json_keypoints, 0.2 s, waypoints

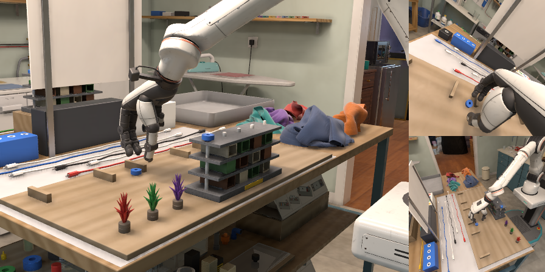R 721 179 930, 0 -1 -100, 98 -21 0, 44, tips 21 34 177, 34 99 178, 9 99 178, -14 57 94, -31 55 85. Base. Camera -74 975 1233, 59 -78 -23, -79 -61 3
{"arm": {"points": [721.4, 180.0, 1050.0, 689.7, 185.8, 930.1, 752.1, 172.2, 930.0], "thumb": [21.2, 34.0, 176.6], "index": [34.0, 99.0, 178.3], "middle": [8.7, 99.4, 177.8], "ring": [-14.0, 57.0, 93.7], "little": [-30.6, 55.4, 84.7]}, "base": [0.0, 0.0, 0.000]}

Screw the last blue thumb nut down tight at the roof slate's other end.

{"arm": {"points": [731.3, 178.4, 1041.8, 700.2, 179.7, 921.6, 764.1, 176.5, 922.0], "thumb": [21.8, 33.8, 177.0], "index": [34.0, 99.1, 178.2], "middle": [9.4, 99.7, 177.8], "ring": [-14.0, 56.9, 93.7], "little": [-30.3, 55.6, 84.7]}, "base": [-0.1, 0.0, 0.000]}
